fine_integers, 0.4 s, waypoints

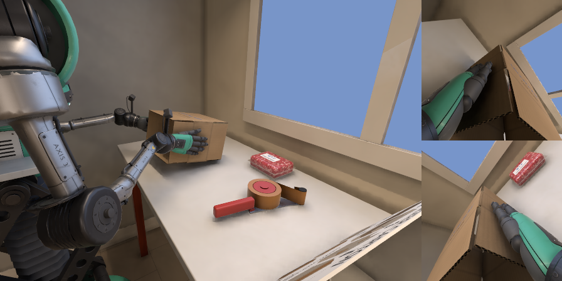R 481 64 156, 44 89 -11, 84 -45 -31, 31, tips 56 104 74, 27 144 95, 4 155 100, -19 145 94, -40 123 85. L 488 207 152, 27 -95 -13, -90 -30 31, 30, tips 55 -104 74, 27 -144 96, 4 -154 101, -18 -145 97, -40 -122 86. Base. Camera 39 -647 435, 61 72 -34, 77 -64 1
48102,6431,15579,-17109,-7243,-12520,3053,5564,10421,7404,2650,14438,9492,405,15510,9972,-1870,14477,9447,-3971,12312,8495,48810,20682,15212,16189,-8571,11178,3026,5550,-10368,7419,2679,-14380,9642,408,-15407,10064,-1803,-14492,9736,-3990,-12186,8602,0,0,0

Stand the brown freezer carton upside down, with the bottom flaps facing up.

48244,4529,21623,-18359,-4918,-8046,1590,5592,10440,7414,2650,14139,9891,407,15026,10546,-1778,14385,9565,-3971,12300,8509,48980,17839,21634,17901,-5706,7265,2751,5621,-10416,7432,2676,-14230,9797,401,-14955,10592,-1709,-14158,10076,-3991,-12292,8496,-13,-10,1
